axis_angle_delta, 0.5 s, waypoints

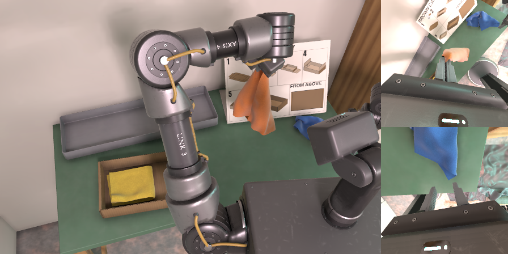R 469 -295 73, -1 6 -100, 33 -94 -6, 40. L 490 84 507, 46 -8 -88, -76 -54 -35, 2. Base. Camera -242 295 1203, 61 -2 -79, -6 -100 -2

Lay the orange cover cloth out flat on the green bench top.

right position: 0.0 -0.1 1.1; rotation: 0.73 0.19 0.66 2.0
left position: 0.0 0.0 0.0; gripper: 0.5
